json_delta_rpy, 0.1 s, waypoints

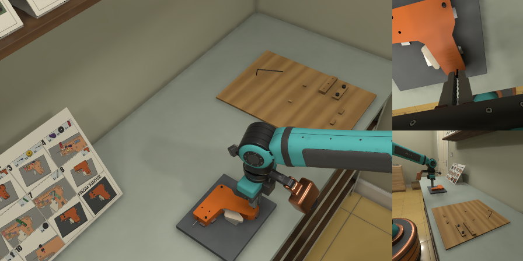R 446 262 72, 0 -1 -100, 35 -94 1, 5. Camera -65 717 1060, 60 -34 -73, -53 -85 -4

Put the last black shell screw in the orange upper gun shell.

{"arm": {"position": {"x": -0.1, "y": 0.3, "z": -7.6}, "grip": 0.00}}
